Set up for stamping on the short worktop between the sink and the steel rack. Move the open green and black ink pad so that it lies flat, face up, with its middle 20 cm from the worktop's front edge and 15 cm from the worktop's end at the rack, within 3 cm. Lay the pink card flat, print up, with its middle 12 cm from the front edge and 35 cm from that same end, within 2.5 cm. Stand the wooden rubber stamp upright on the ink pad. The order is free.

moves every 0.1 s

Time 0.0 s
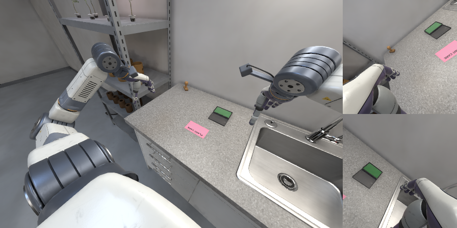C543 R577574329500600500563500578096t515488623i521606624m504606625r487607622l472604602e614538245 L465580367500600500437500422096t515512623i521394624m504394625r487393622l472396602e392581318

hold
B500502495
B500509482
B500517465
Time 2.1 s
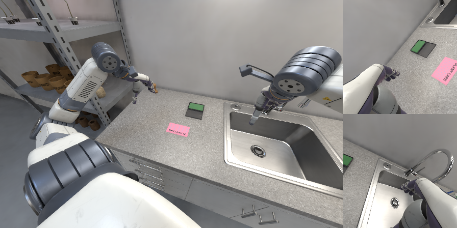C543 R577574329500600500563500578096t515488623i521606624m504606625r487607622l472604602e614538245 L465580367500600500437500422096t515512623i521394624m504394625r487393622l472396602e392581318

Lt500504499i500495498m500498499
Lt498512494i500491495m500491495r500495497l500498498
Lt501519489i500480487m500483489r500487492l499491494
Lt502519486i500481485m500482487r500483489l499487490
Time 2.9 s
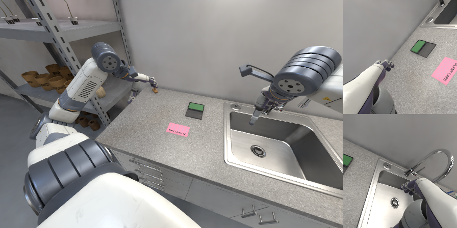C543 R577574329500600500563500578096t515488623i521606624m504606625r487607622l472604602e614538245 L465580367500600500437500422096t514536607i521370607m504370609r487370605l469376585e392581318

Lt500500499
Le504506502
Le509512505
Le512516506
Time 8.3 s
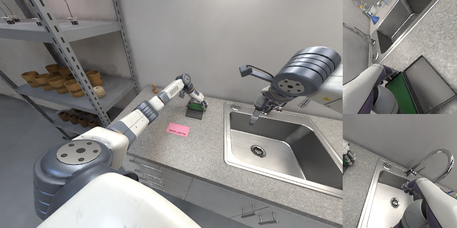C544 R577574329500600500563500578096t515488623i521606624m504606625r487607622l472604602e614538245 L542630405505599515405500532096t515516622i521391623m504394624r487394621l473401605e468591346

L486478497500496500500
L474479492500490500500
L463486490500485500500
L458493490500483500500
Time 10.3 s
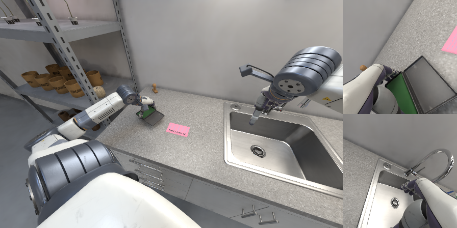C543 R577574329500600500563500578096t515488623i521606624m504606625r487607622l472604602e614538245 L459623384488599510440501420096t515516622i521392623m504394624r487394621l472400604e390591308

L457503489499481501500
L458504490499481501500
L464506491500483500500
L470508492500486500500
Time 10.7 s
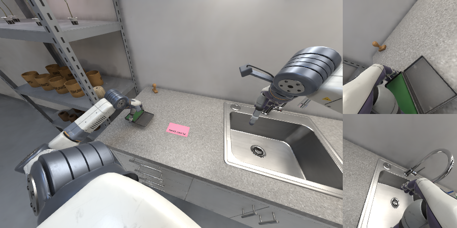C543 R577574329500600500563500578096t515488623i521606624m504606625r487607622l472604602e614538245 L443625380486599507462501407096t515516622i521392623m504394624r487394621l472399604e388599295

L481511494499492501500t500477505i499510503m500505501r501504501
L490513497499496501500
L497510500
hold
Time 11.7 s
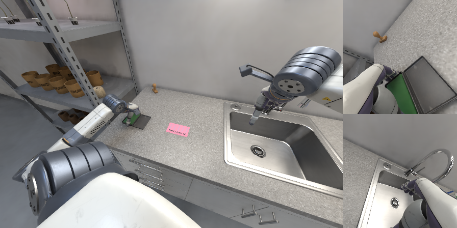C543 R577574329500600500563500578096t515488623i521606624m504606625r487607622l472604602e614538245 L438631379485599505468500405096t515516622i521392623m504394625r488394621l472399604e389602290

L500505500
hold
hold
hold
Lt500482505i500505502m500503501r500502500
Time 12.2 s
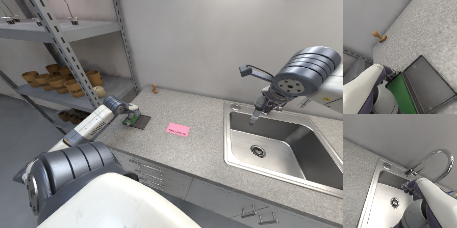C543 R577574329500600500563500578096t515488623i521606624m504606625r487607622l472604602e614538246 L438631379485599506468501405096t515516621i520392623m504394625r488394621l472399604e389603290

Lt500494502i500502501m500501500r500501500l500499500
Lt500501500i500499500m500499500r500499500
Lt500503498i500497498m500497499r500497499l500498499
Lt500505497i500493496m500495498r500495498l500496498
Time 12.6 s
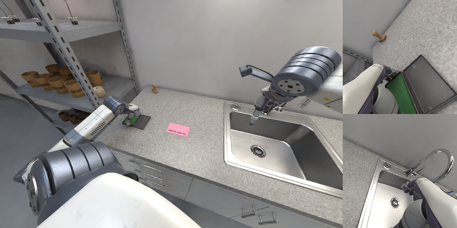C543 R577574329500600500563500578096t515488623i521606624m504606625r487607622l472604602e614538245 L438632379485599505468500405096t515519620i520390622m504392624r487392621l472398603e389603290

Lt500510493i500488491m500489493r500488493l500485489
Lt500508495i501488491m500490493r500489493
Lt498503497i501492494
Lt500499500i501500500
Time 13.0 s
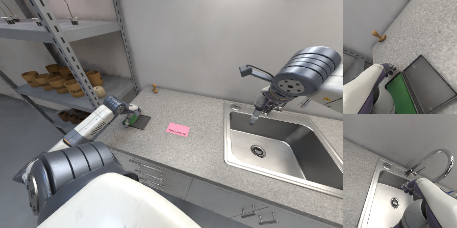C543 R577574329500600500563500578096t515488623i521606624m504606625r487607622l472604602e614538245 L438632379485599505468500405096t514527615i521378614m504381617r487380613l472384593e389603290

hold
hold
hold
L500488500t500492505i500513507m500511507r500511507l500511509
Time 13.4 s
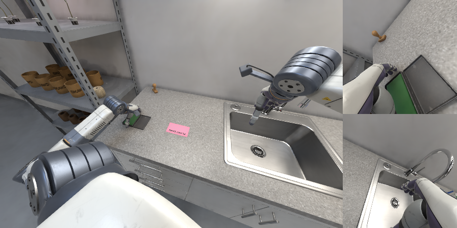C543 R577574329500600500563500578096t515488623i521606624m504606625r487607622l472604602e614538245 L438632379485599505468500405096t515525616i521381617m504381617r487380613l472384593e389603290

L501475501t500488507i500513508l500512509
L504464508502499501500i500512507m500512507r500511507l500511508
L507461516503499502500t500493503i500513503m500512502r500511503l500511506e498481529
L511466530503498503500t500486503i500512502m500512501r500512501e500474540
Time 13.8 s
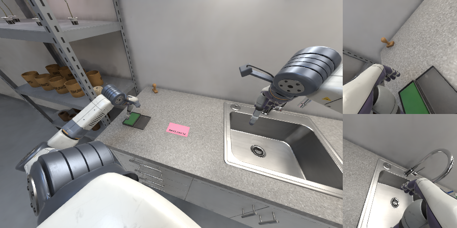C543 R577574329500600500563500578096t515488623i521606624m504606625r487607622l472604602e614538246 L440617384483598508469502405096t515513623i521400625m504398625r487397622l472400605e388598297

L515476541504498503500i500511500m500512500r500513500e503468545
L518485548504498503500t500493501i500512500m500513500r500512500e506462546
L518491547504498502500t500494500i500512500m500512500r500513500l500504502e508458543
L514495536503498502500t500489500i500513500m500512500r500512500l501514503
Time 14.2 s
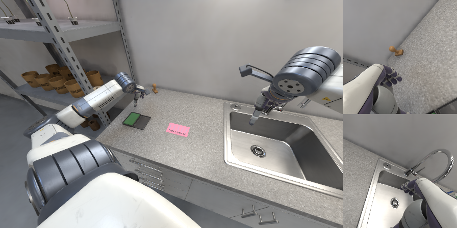C544 R577574329500600500563500578096t515488623i521606624m504606625r487607622l472604602e614538245 L447611403479597512472505404070t515500625i521415625m504414625r488413621l472405607e390583315

L510497525503499501500t500489500i500505500m500505500r500506500
L508498518t500489500i500504500m500505500r500505500
L507498518502500500500t501500500m500501500r500504500l500504500
L506498518502499501500t501495500i500506500m500504500e507476515
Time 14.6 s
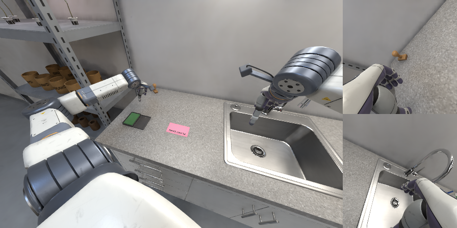C543 R577574329500600500563500578096t515488623i521606624m504606625r487607622l472604602e614538246 L450610411478596514472507404055t515490625i521421625m504419625r488420621l473418609e393570324

L505498519502499501500t500496500i500501500m500502500e510495513
L507497522503499501500t500496500m500502500e517521513
L509497524503499501500t500497500i499500500m500501500e525538514
L510497525502499501500t500491499i500505500m500503500e529537515
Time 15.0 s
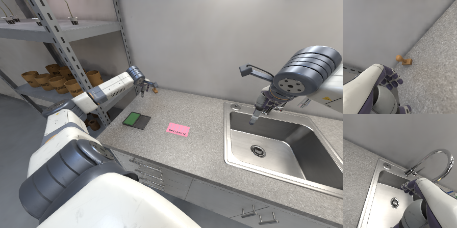C543 R577574329500600500563500578096t515488623i521606624m504606625r487607622l472604602e614538245 L453608420476596517474510404048t515485625i521423625m504422625r488421621l473419609e399576329

L511497528502499502500t500499500i500499500m500500501
L515495538504498503500m500499500
L518493546505498503500
L520493550505498503500t500501500i500499500
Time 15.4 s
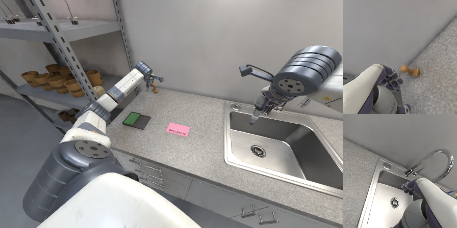C543 R577574329500600500563500578096t515488623i521606624m504606625r487607622l472604602e614538245 L460606437472594520476513404048t515485625i521422625m504422625r488421621l473419609e416585338

L518494548505498503500
L517494545504498503500
L514495539504498503500
L512498533504499502500
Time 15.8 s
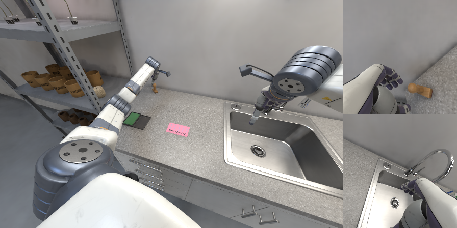C543 R577574329500600500563500578096t515488623i521606624m504606625r487607622l472604602e614538245 L466604455468592523478517404048t515484625i521422625m504421625r488421621l473419609e437583348

L510502527504499501500
L506507517
L502509509
L499507504501500501500
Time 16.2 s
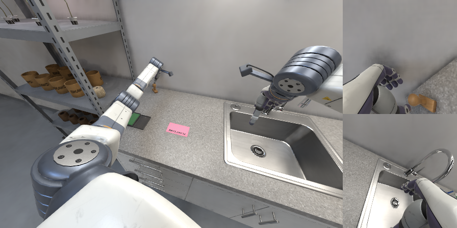C543 R577574329500600500563500578096t515488623i521606624m504606625r487607622l472604602e614538245 L469606461467591526478519404048t515484625i521422625m504421625r488421621l473419609e447580350

hold
hold
hold
L497509501
L494518502
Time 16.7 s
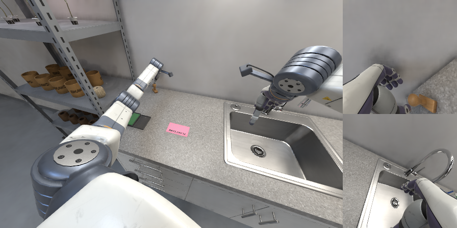C543 R577574329500600500563500578096t515488623i521606624m504606625r487607622l472604602e614538245 L468607462466590526478520404048t515484625i521422625m504421625r488421621l473419609e447580351

L492524502
L493524503
L495520503
L496515503
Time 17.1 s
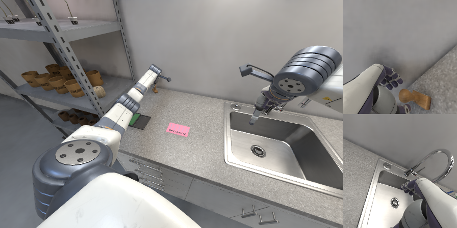C543 R577574329500600500563500578096t515488623i521606624m504606625r487607622l472604602e614538245 L466617463467591526478519404048t515484625i521422625m504421625r488421621l473419609e448583350

L498508502
hold
hold
hold
Lt500488500i500512500m500512500r500512500l500513500
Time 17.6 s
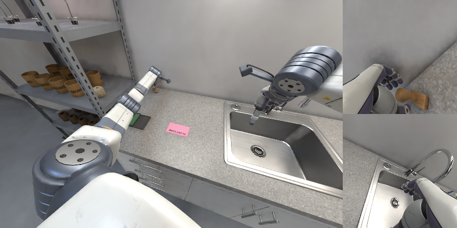C543 R577574329500600500563500578096t515488623i521606624m504606625r487607622l472604602e614538245 L465619463467591526478519404048t515484625i521422625m504421625r488421621l473419609e448583350

hold
Lt500489500i500511500m500511500r500511500l500511500
Lt500496499i500502500m500501500
Lt500492498i500504499m500501499r500504500l500503500
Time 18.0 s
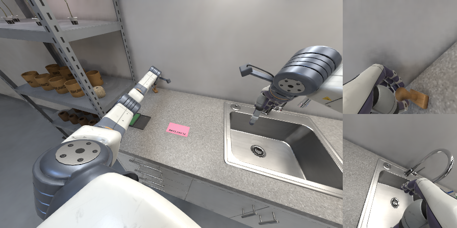C543 R577574329500600500563500578096t515488623i521606624m504606625r487607622l472604602e614538245 L465619463467591526478519404026t515474625i521433626m504433626r488434622l473433609e448583350

Lt501486496i500507498m500502499
L500496500m500503499
L500487499t501487497i499509498m500505499r500502500l500502500
L498478494500501499500t501488497
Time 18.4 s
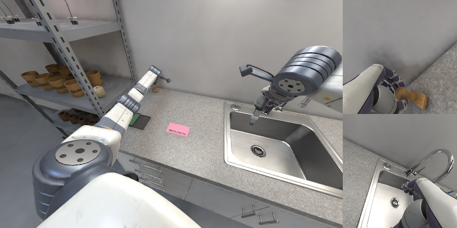C544 R577574329500600500563500578096t515488623i521606624m504606625r487607622l472604602e614538245 L465617463466591526478519404024t515472624i521433626m504432625r488437622l472435609e448583350

L494474483500504499500m501506498
L488478470500508500500t501488497m501507498r500501500l500501500
L484486458500512500500e435508478
L482494451500513500500e429501471
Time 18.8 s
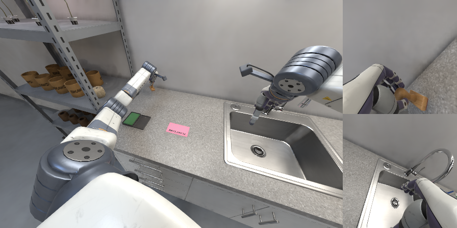C543 R577574329500600500563500578096t515488623i521606624m504606625r487607622l472604602e614538245 L461608452470590530468520407023t516471624i521435625m504432626r488439622l472437609e429586344

L481498448499514500500e429489467
L484499451499513500500e436476468
L486498457499512500500e442456471
L487499461499511499500e450432475
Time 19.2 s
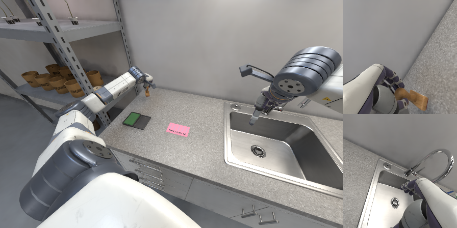C543 R577574329500600500563500578096t515488623i521606624m504606625r487607622l472604602e614538245 L454608432475590535452520415023t516472624i521435625m504433626r488439622l472437609e402577332

L489499465499510499500e463409479
L491500467499510500500e482404483
L492499468499509500500e494420484
L488499466499509499500
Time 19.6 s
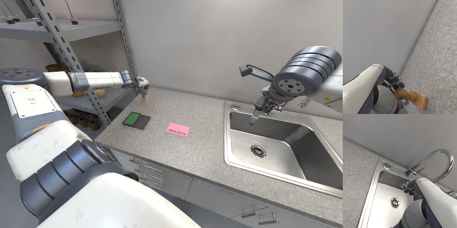C543 R577574329500600500563500578096t515488623i521606624m504606625r487607622l472604602e614538245 L450607419480590538440520422023t516472624i521435625m504433626r488439622l472437609e392541324

L484500459499511499500
L480500452499513499500
L480500448499514499500
L481500448499514500500
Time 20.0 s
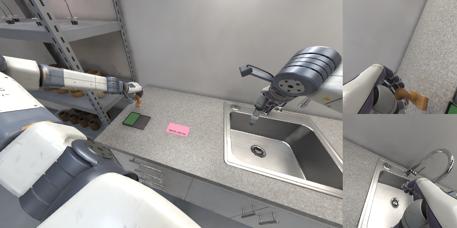C543 R577574329500600500563500578096t515488623i521606624m504606625r487607622l472604602e614538245 L444607400488590541428520434023t516472624i521435625m504433626r488439622l472437609e388525310

L484501453499513500500
L486503460499511500500
L488506466500510500500
L491508475500507500500
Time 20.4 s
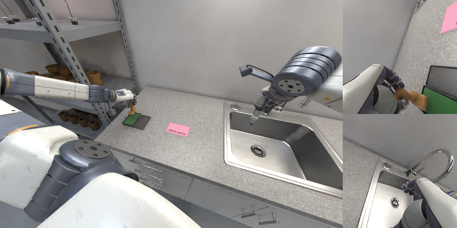C543 R577574329500600500563500578096t515488623i521606624m504606625r487607622l472604602e614538245 L438608383494590542418520446023t516472624i521435625m504433626r488439622l472437609e383521296

L495511485499505500500
L497511494
L499508498
hold
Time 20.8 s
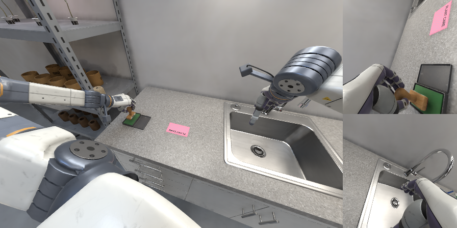C544 R577574329500600500563500578096t515488623i521606624m504606625r487607622l472604602e614538245 L436612378496591542416520450023t516472624i521435625m504433626r488439622l472437609e381523293

hold
hold
hold
hold
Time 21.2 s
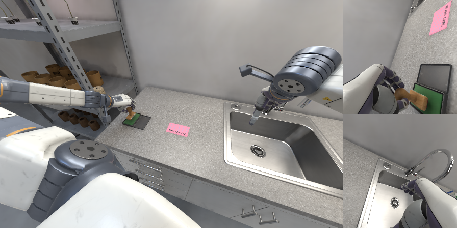C543 R577574329500600500563500578096t515488623i521606624m504606625r487607622l472604602e614538245 L436612378496591542416519450023t516472624i521435625m504433626r488439622l472437609e381523293

L500502501
L500504500
L500506500t499488497i500507498
L500506500
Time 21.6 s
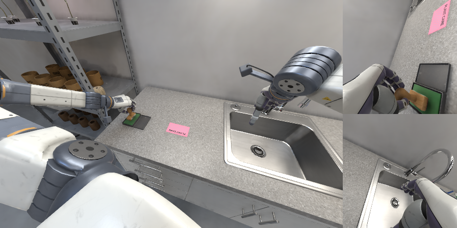C543 R577574329500600500563500578096t515488623i521606624m504606625r487607622l472604602e614538245 L436614379496591542416519450023t515472624i521435625m504433626r488439622l472437609e381524294

L500506500
L500506500
L500506500
L500499500
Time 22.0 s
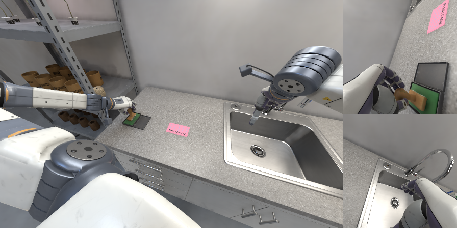C543 R577574329500600500563500578096t515488623i521606624m504606625r487607622l472604602e614538246 L436616379496591542416520450023t514472624i521435625m504433625r488439622l472437609e380527294

hold
hold
Lt502488497i499505498m500507497
hold
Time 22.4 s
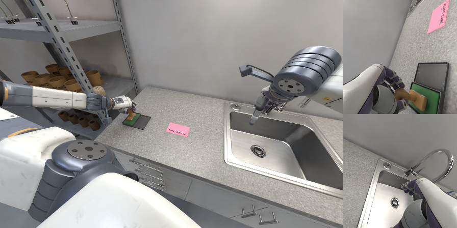C544 R577574329500600500563500578096t515488623i521606624m504606625r487607622l472604602e614538245 L436615379496591542416519450023t515472624i521435625m504433625r488439622l472437609e380526294

hold
Lt500491497i500504499m501505498
Lt500497499i500502500m500501500
Lt499501500i500499500m500499500r500499500l500499500
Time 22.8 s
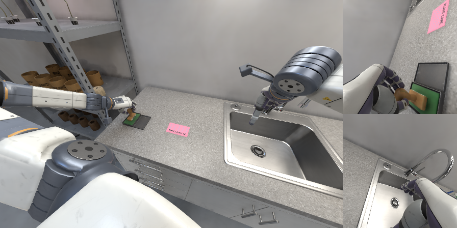C543 R577574329500600500563500578096t515488623i521606624m504606625r487607622l472604602e614538245 L436615379496591542416519450024t515473624i521435625m504433625r488439622l472437609e380526294

Lt499503500i500497500m500497500r500496500l500496500
Lt500505500i500495500m500495500r500494500l500494500
Lt500514500i500486500m500487500r500484500l499485500
Lt500512500i500488500m500490500l500487500
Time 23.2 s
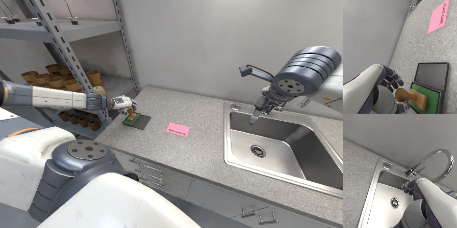C543 R577574329500600500563500578096t515488623i521606624m504606625r487607622l472604602e614538245 L436615379496591542416519450044t515482624i521425625m503423625r488427622l472425609e380526294

Lt500507500r500489500l501490500
Ll501495500
Ll500497500
L500499500
L500490500
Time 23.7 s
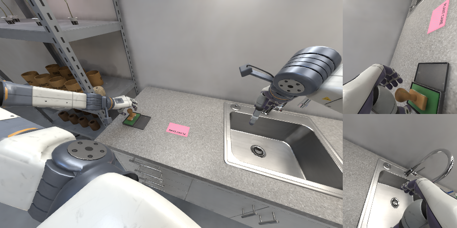C543 R577574329500600500563500578096t515488623i521606624m504606625r487607622l472604602e614538245 L436615379496591542416519450051t515486624i521420625m504420625r487420622l472418609e380526294

L501479499
L508470498499503500500
L518468496497506500500
L533478493495509500500
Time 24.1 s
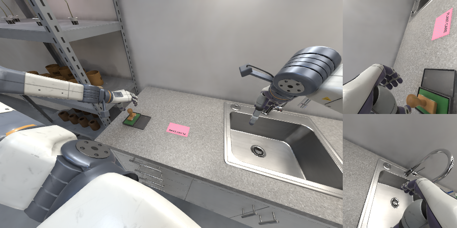C543 R577574329500600500563500578096t515488623i521606624m504606625r487607622l472604602e614538246 L440604378498592540414518453051t515486624i521420625m504420625r488420622l472418609e387513294

L545491491493510500500
L549503490493511500500
L550510490493512500500
L550513490493512499500
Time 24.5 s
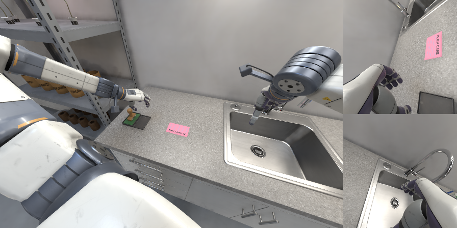C543 R577574329500600500563500578096t515488623i521606624m504606625r487607622l472604602e614538245 L459604373503595531407514465051t515486624i521420625m504420625r487420622l472418609e397506305

L549513490493511499500
L550513489493511500500
L549513489493511500500
L550513490493511499500
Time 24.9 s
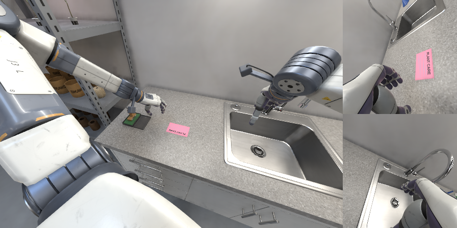C543 R577574329500600500563500578096t515488623i521606624m504606625r487607622l472604602e614538245 L480610368506598520403511480051t515486624i521420625m504420625r487420622l472418609e409506320

L550512490493511499500
L549512490494511499500
L548513490494511499500
L544513491494511499500
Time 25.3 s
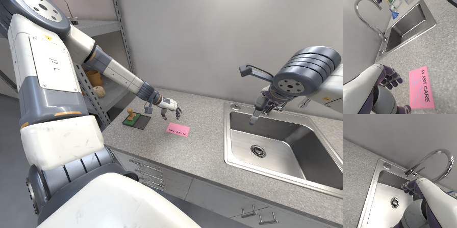C543 R577574329500600500563500578096t515488623i521606624m504606625r487607622l472604602e614538245 L501615363509599509401510494051t515486624i521420625m504420625r487420622l472418609e425509334

L540512492495510500500
L534513494495508500500
L526513495496506499500
L516514497498504499500
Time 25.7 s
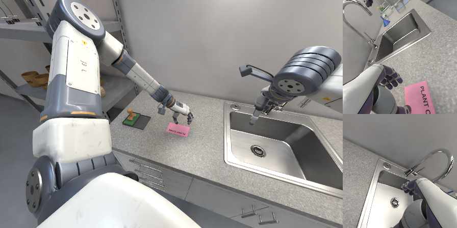C543 R577574329500600500563500578096t515488623i521606624m504606625r487607622l472604602e614538245 L515621360510600500401510506051t515486624i521420625m504420625r487420622l472418609e440513342

L507513498
L502508500
L500503500
hold
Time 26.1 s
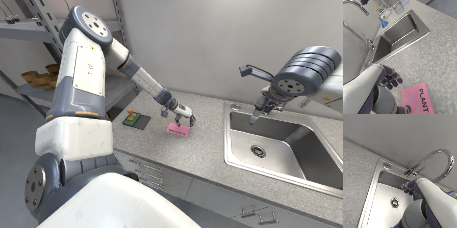C543 R577574329500600500563500578096t515488623i521606624m504606625r487607622l472604602e614538245 L518624359510599500401510507051t515486624i521420625m504420625r487420622l472418609e441516344

hold
L500506499
L499513499
L499514500
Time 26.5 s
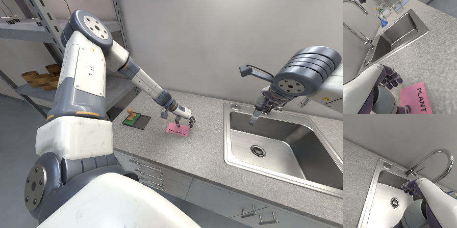C543 R577574329500600500563500578096t515488623i521606624m504606625r487607622l472604602e614538246 L517627359510599500401510507051t515486624i521420625m504420625r488420622l472418609e441519345

L499511500
L500506500
hold
hold
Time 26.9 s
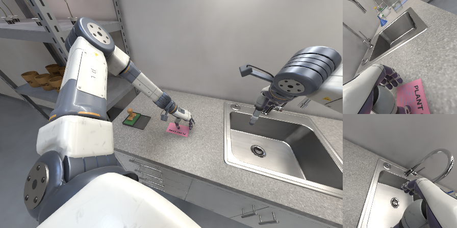C543 R577574329500600500563500578096t515488623i521606624m504606625r487607622l472604602e614538245 L517630359510599500401510507051t515486624i521420625m504420625r487420622l472418609e440521346

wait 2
L500501500
L500502500
L500503500
L496503498
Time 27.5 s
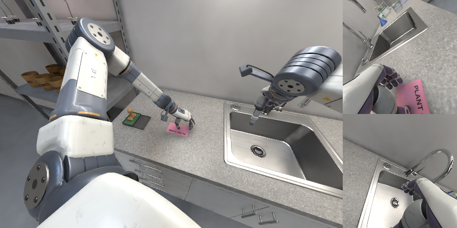C543 R577574329500600500563500578096t515488623i521606624m504606625r487607622l472604602e614538246 L517630359510599500401510507051t515486624i521420625m504420625r488420622l472418609e440522346

L489503493
L481503487
L472503481
L467502477t502504501
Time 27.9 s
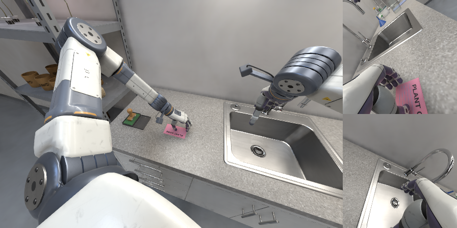C543 R577574329500600500563500578096t515488623i521606624m504606625r487607622l472604602e614538245 L510630354510599500401510507048t514483624i521420625m504420625r487420622l472418609e432521344

L466502475t502505501
L468503477t502505501
L472503480t502505500
L477503484
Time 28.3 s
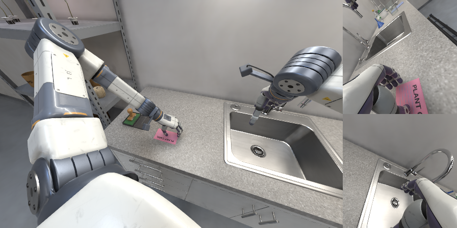C543 R577574329500600500563500578096t515488623i521606624m504606625r487607622l472604602e614538246 L498630346510599501401510507049t514484624i521420625m504420625r488420622l472418609e419521339

L483503487t502506500
L489503492
hold
hold
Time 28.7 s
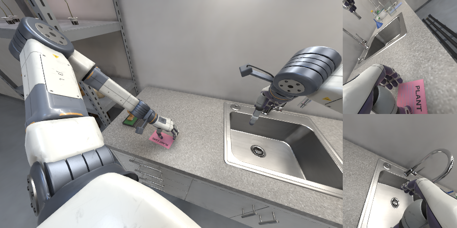C543 R577574329500600500563500578096t515488623i521606624m504606625r487607622l472604602e614538246 L493630342510599501401510507053t516488624i521420625m504420625r488420622l472418609e415521336

Lt501502501
hold
L498498499t501512500i500491500m500491500r500490500l501494500
L498489499t501514500
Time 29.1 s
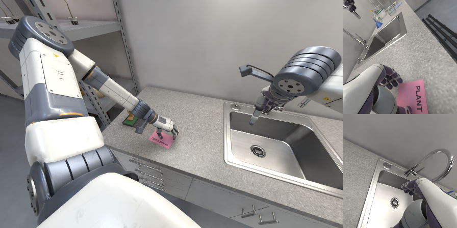C543 R577574329500600500563500578096t515488623i521606624m504606625r487607622l472604602e614538246 L493630342510600500401509507058t516491625i521418625m503418625r487417622l472416609e415520336

L500477500t500509499
L500466500t499500500l500498500
L500460497t499496500l499497499
L499457495
